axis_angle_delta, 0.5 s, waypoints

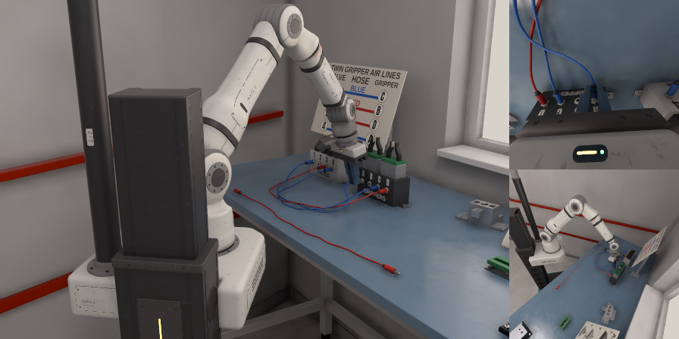R 583 -321 53, 16 -19 -97, 77 63 0, 11. Base. Camera -984 -328 539, 94 19 -28, 19 -98 -2

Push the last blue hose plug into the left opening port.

position: 0.8 -1.1 0.0; rotation: -0.70 -0.68 0.24 0.3; gripper: 0.0
